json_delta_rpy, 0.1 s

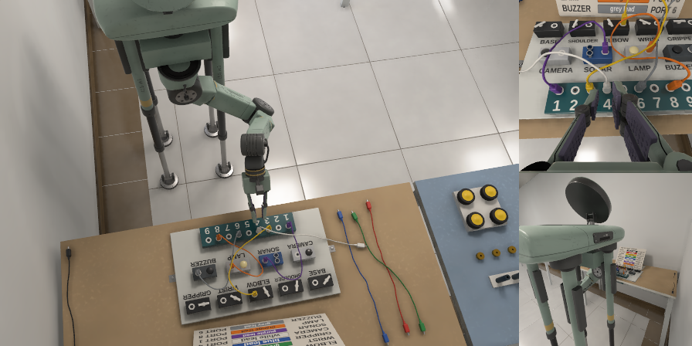R 653 158 100, 66 -5 -75, -8 -100 -1, 20. Base. Camera 1098 -32 1533, -38 15 -92, 24 97 6

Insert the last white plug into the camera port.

{"arm": {"position": {"x": 0.3, "y": 7.6, "z": 16.5}, "rotation": {"roll": 3.2, "pitch": 2.4, "yaw": -3.7}}}
